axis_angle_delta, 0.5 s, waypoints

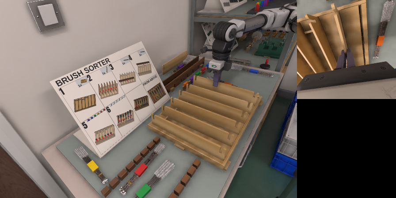R 551 -1 892, 2 0 -100, 1 -100 0, 5. Base. Camera 312 673 1308, 58 -57 -58, -75 -65 -10

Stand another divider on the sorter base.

position: 0.0 0.0 -0.4; rotation: 0.02 1.00 -0.08 1.1; gripper: 0.0
base: 0.0 0.0 0.0
